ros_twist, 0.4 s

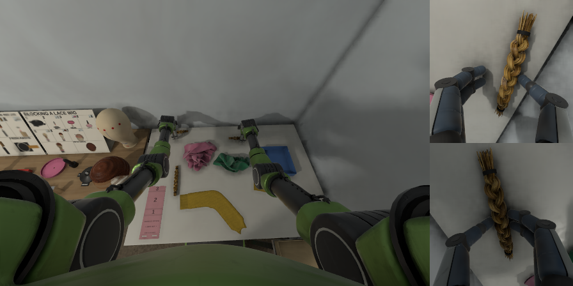R 710 -173 777, 0 0 -100, -100 6 0, 23, tips 0 -21 145, 12 19 147, -12 21 147. L 727 324 780, 4 1 -100, 95 30 4, 56, tips 0 38 146, 12 -34 147, -12 -34 147. Base. Camera 105 3 1644, 54 2 -84, 4 -100 0

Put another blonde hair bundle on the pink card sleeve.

right_twist: {linear: {x: 0.000, y: 0.000, z: 0.000}, angular: {x: 0.00, y: 0.00, z: 0.00}}
right_gripper: {position: 0.009}
right_thumb: {thumb_x: 0.000, thumb_y: 0.000, thumb_z: 0.000}
right_index: {index_x: 0.000, index_y: 0.000, index_z: 0.000}
right_middle: {middle_x: 0.000, middle_y: 0.000, middle_z: 0.000}
left_twist: {linear: {x: 0.000, y: 0.000, z: 0.000}, angular: {x: 0.00, y: 0.00, z: 0.00}}
left_gripper: {position: 0.041}
left_thumb: {thumb_x: 0.000, thumb_y: -0.014, thumb_z: 0.000}
left_index: {index_x: 0.000, index_y: 0.014, index_z: 0.000}
left_middle: {middle_x: 0.000, middle_y: 0.014, middle_z: 0.000}
cmd_vel: {linear: {x: 0.000, y: 0.000}, angular: {z: 0.000}}
